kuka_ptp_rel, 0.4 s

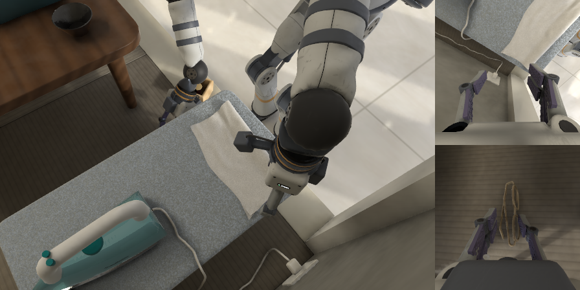R joints 104 2 46 67 -148 -40 117, 561 -24 41, 61 9 -79, 3 -100 -9, 42. L joints 154 -8 -45 70 42 -72 82, 525 355 368, 0 0 -100, -85 -53 0, 80. Torso joints 313. Camera 725 422 879, -30 -34 -89, -80 60 4

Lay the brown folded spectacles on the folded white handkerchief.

R: PTP_REL {A1 1.05, A2 0.44, A3 0.14, A4 1.57, A5 0.31, A6 -0.60, A7 0.04}
R: GRIP(32.8)
